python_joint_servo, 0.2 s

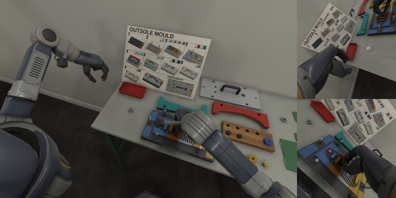R joints 19 39 -74 109 11 -92 49, 429 13 63, 0 0 -100, 97 26 0, 7, tips 15 35 124, 24 55 126, 6 60 125, -10 43 56, -22 42 51. L joints 71 64 -54 79 83 -92 -47, 486 402 163, 0 0 -100, -71 71 0, 24, tips 15 -27 125, 23 -66 125, 7 -66 125, -10 -40 66, -21 -39 59. Torso joints 569. Base. Camera 106 28 606, 60 22 -77, 34 -94 0
right.servo_j([0.333, 0.676, -1.296, 1.904, 0.198, -1.597, 0.854])
right.gripper.move(0.007)
right.move_thumb(0.015, 0.035, 0.124)
right.move_index(0.024, 0.055, 0.126)
right.move_middle(0.006, 0.060, 0.125)
right.move_ring(-0.010, 0.043, 0.056)
right.move_little(-0.022, 0.042, 0.051)
left.servo_j([1.242, 1.119, -0.937, 1.383, 1.455, -1.606, -0.816])
left.gripper.move(0.024)
left.move_thumb(0.015, -0.027, 0.125)
left.move_index(0.023, -0.066, 0.125)
left.move_middle(0.007, -0.066, 0.125)
left.move_ring(-0.010, -0.040, 0.066)
left.move_little(-0.021, -0.039, 0.059)
torso.move(0.569)
base.move(0.000, 0.000, 0.000)

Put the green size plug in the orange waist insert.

right.servo_j([0.329, 0.667, -1.303, 1.890, 0.186, -1.582, 0.858])
right.gripper.move(0.000)
right.move_thumb(0.016, 0.044, 0.121)
right.move_index(0.023, 0.052, 0.124)
right.move_middle(0.006, 0.055, 0.123)
right.move_little(-0.021, 0.041, 0.051)
left.move_little(-0.022, -0.039, 0.059)
